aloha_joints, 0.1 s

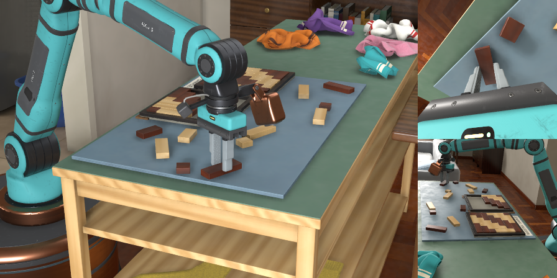R joints 35 23 81 0 76 -83, 732 -474 33, 0 0 -100, -74 68 0, 29. Camera 938 -1744 612, -17 91 -38, 98 18 -1
[0.615, 0.404, 1.409, 0.000, 1.327, -1.444, 0.26]

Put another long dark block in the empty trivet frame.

[0.609, 0.386, 1.396, 0.000, 1.358, -1.455, 0.00]
